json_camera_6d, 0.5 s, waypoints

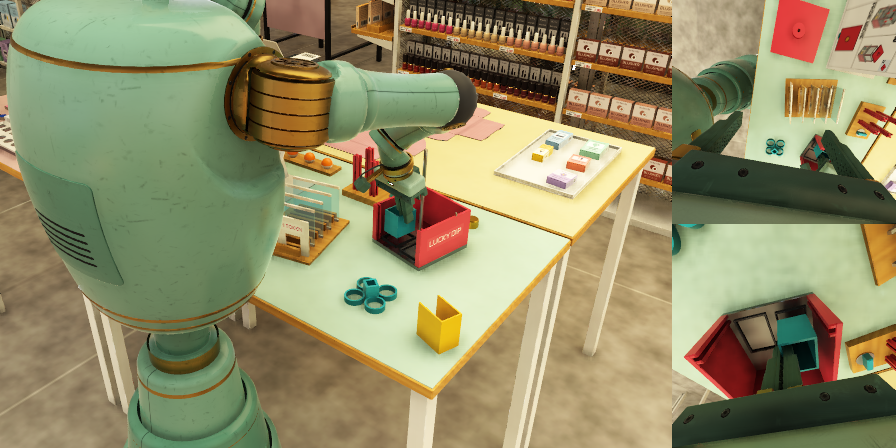R 153 -17 1473, 21 74 64, -62 -40 67, 2. L -170 -215 1326, 0 86 52, 62 -41 67, 110. Base. Camera 831, 0 -85 -52
{"right": {"position": [0.153, -0.017, 1.473], "rotation": [-0.758, 0.532, -0.377, -0.618, -0.405, 0.674], "gripper": 0.002}, "left": {"position": [-0.170, -0.215, 1.326], "rotation": [-0.783, -0.319, 0.533, 0.622, -0.408, 0.669], "gripper": 0.110}, "base": [0.000, 0.000, 0.000]}

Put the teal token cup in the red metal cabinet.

{"right": {"position": [0.154, -0.013, 1.474], "rotation": [-0.758, 0.533, -0.376, -0.619, -0.405, 0.673], "gripper": 0.000}, "left": {"position": [-0.170, -0.214, 1.326], "rotation": [-0.783, -0.319, 0.533, 0.621, -0.408, 0.669], "gripper": 0.110}, "base": [0.000, 0.000, 0.000]}
